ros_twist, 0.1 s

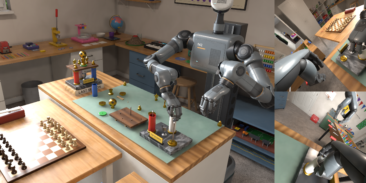R 562 102 129, 3 3 -100, 24 97 3, 31, tips 17 23 123, 26 70 124, 6 70 124, -13 42 57. L 580 312 251, 0 0 -100, -97 26 0, 20, tips 17 -29 123, 25 -65 125, 6 -65 124, -13 -40 67. Base. Camera 1521 832 799, -63 -66 -40, -73 68 2

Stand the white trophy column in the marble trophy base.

right_twist: {linear: {x: 0.000, y: 0.001, z: 0.009}, angular: {x: 0.00, y: 0.00, z: 0.00}}
right_gripper: {position: 0.033}
right_thumb: {thumb_x: 0.000, thumb_y: 0.000, thumb_z: 0.000}
right_index: {index_x: 0.000, index_y: 0.017, index_z: 0.000}
right_middle: {middle_x: 0.000, middle_y: 0.016, middle_z: 0.000}
right_ring: {ring_x: 0.000, ring_y: 0.000, ring_z: 0.000}
left_twist: {linear: {x: 0.000, y: 0.000, z: 0.000}, angular: {x: 0.00, y: 0.00, z: 0.00}}
left_gripper: {position: 0.020}
left_thumb: {thumb_x: 0.000, thumb_y: 0.000, thumb_z: 0.000}
left_index: {index_x: 0.000, index_y: 0.000, index_z: 0.000}
left_middle: {middle_x: 0.000, middle_y: 0.000, middle_z: 0.000}
left_ring: {ring_x: 0.000, ring_y: 0.000, ring_z: 0.000}
cmd_vel: {linear: {x: 0.000, y: 0.000}, angular: {z: 0.00}}
